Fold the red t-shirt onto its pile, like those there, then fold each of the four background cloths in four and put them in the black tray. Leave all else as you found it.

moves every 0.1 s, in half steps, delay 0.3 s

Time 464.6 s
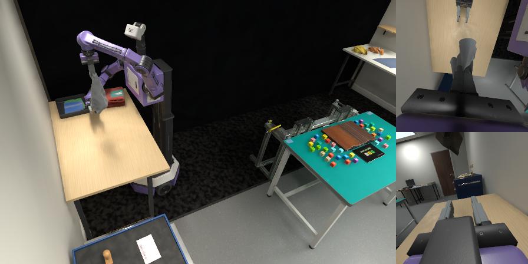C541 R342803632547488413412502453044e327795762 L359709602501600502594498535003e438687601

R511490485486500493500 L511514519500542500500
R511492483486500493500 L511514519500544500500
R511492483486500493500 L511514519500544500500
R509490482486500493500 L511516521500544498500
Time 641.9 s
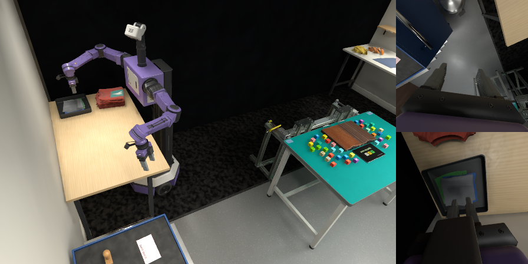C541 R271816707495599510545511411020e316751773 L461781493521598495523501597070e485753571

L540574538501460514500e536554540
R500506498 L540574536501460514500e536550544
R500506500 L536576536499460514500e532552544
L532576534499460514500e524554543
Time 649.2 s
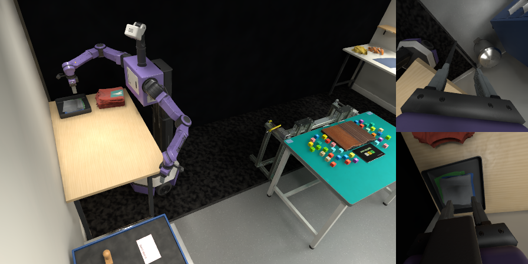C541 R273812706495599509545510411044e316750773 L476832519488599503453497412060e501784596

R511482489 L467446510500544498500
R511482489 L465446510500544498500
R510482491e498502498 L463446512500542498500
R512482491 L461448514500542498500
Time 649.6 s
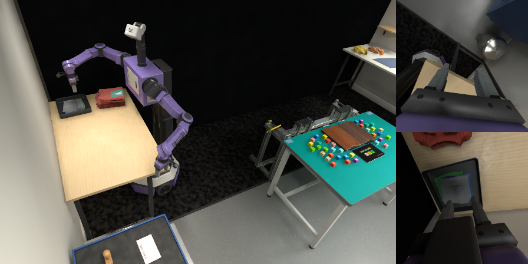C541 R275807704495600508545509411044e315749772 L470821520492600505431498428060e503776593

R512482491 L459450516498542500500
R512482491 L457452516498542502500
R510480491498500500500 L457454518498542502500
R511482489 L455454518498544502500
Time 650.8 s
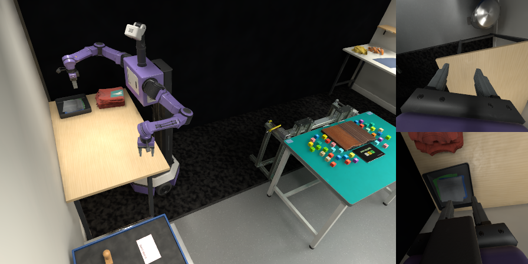C541 R281795698497600506545507411044e314746770 L447792529496600504400496498060e501762585

R514484491 L420458534498544500500
R514484491498500500500 L420458536496544500500
R515484489 L418460538496542500500
R515482489 L418462540496542502500
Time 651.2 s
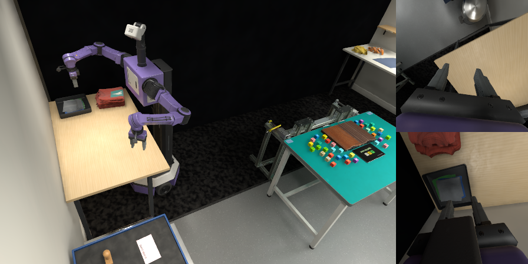C541 R283791696497600506545507411044e314745769 L434784535496600503403496524060e496757579

R515482489 L418464540498542500500
R513482489498500498500 L420466540498544500500
R513484489 L418468540498544500500
R513484489 L416470542498544502500
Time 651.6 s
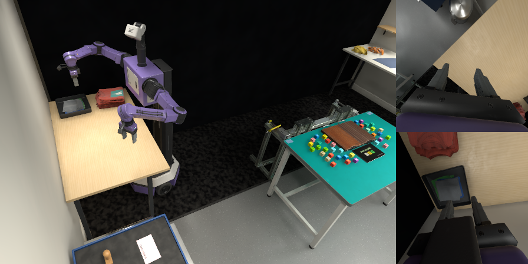C541 R286787694497600505545506411044e313744768 L420775542497600501413497549060e489752573

R515484489 L418474542498542502500
R515484489 L420476540500542500500
R517484489 L422478538500542500500
R517484489498500498500 L422480538500542500500
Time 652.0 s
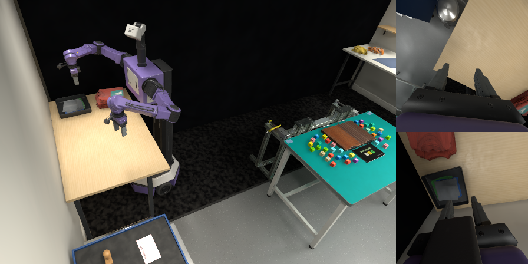C541 R288783692497600504545505411044e313742767 L406769549498600501429498571060e479745568

R516484491 L422484540500544502500
R514484491 L424484540500544502500
R514484491 L426486538500544502500
R515484489 L426486534500542500500
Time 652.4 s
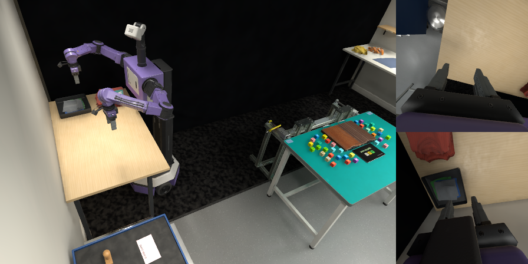C541 R291779690498600504545504411044e313741765 L392764555499600501450499586060e467738565

R515484489 L426488532500542500500
R515486489498500500500 L426490534502542500500
R515486489 L426490536502542502500
R515486489498500498500 L426488538500544502500
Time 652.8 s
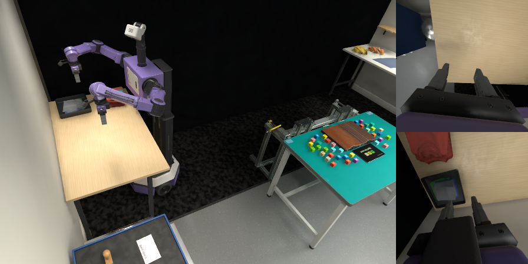C541 R293775688498600503545504411044e312739764 L379760562499600501474499597060e455732564

R515484489 L428486538500544502500
R514484491 L430486539500544502500
R517484489 L430488539500542502500
R517484489498500500500 L428490538500542502500e429484518
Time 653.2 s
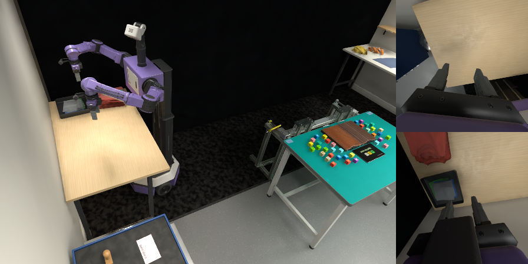C541 R296772686499600502545503411044e312737762 L365757568499600502501498600060e443727566

R519484489 L426492538500542500500e427486522
R517484489 L426494540500542500500
R519484489 L426498542500544500500
R519484489498500498500 L426498542500544502500
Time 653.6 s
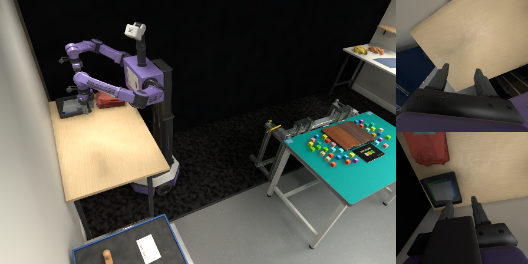C541 R299768684499600502545502411044e312735761 L353754574499600502527498596060e430723569

R519486489 L428500540500544502500
R517486489 L430500541500542502500
R514488491 L434502539500538502500
R512490491 L440502535500534502500
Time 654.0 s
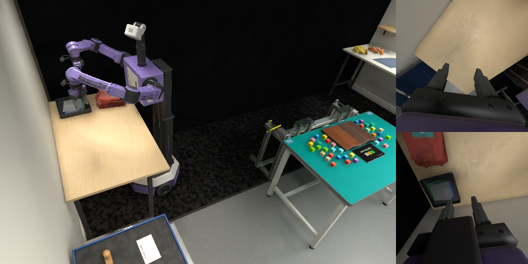C541 R302764682499600501545501411044e311734759 L339752582500600502551498586060e417721575

R512492493 L453504528500528502500
R510496495 L465506520500522500500
Re498504496 L479506511
hold
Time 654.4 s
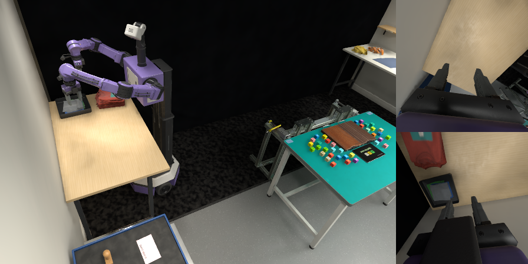C541 R304761680499600501545501411044e311732757 L327752588501600502570498572060e407719583

L498506502500502502500
R500504500
hold
B499500501
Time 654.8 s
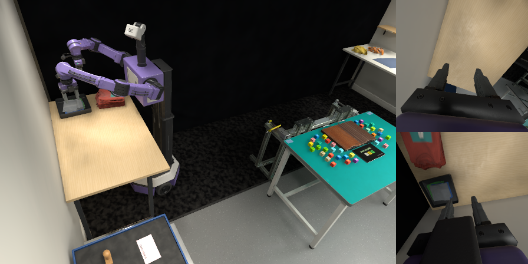C541 R305760680500600501545501411044e311732756 L323752590501600502575498566060e404719585

B495500505
B486500514
B475499524
R510502500 L510500500 B465499532
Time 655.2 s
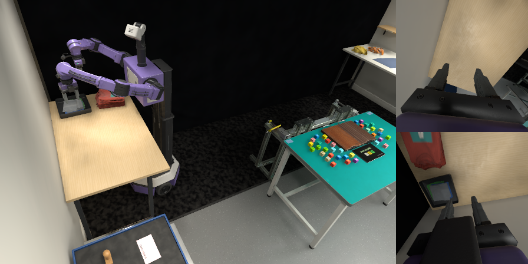C541 R305760680500600501545501411044e311732756 L324752590500600502575498566060e406720585

L514500503 B457499539
R508502502498500500500 L510502502 B449498547
B442497555
R502506502 B437497558
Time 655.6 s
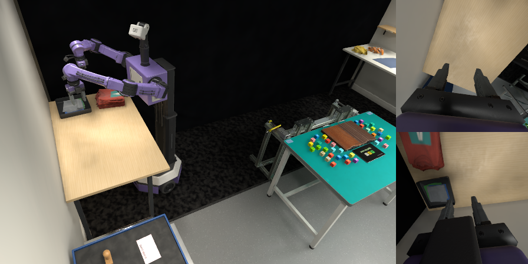C541 R316760677500600501552501415044e317732753 L342752589500600503570498572060e427719592

B434496561
L504502504 B432496564
R502504502 L502504502500498500500 B432496563
L500504502 B433496561
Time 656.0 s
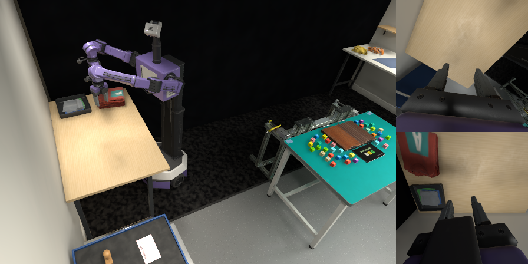C541 R340760675500600500565500424044e329733750 L380752593500600502557498582060e466720611

B436496559
B441497554
B448497548
B455498542
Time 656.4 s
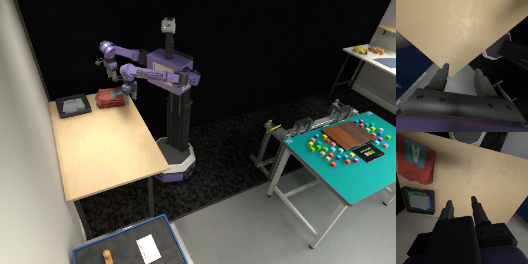C541 R369760678500600500579500439044e342732749 L424752605499600502539498592060e503720639

B463498534
R494508498 L494510496 B473499524
B483499515
L492510496500502498500 B494499506
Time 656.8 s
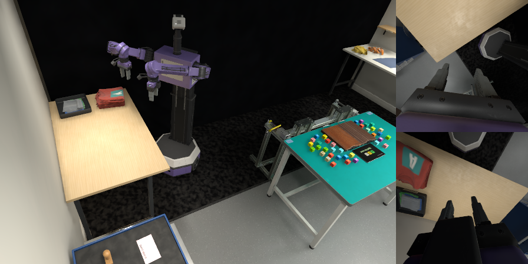C541 R389760684500600500587500450044e351732750 L454751619499600502525498597060e526720662

R494510496 B502499508
B509500517
B514500531
R506506494 B520500542
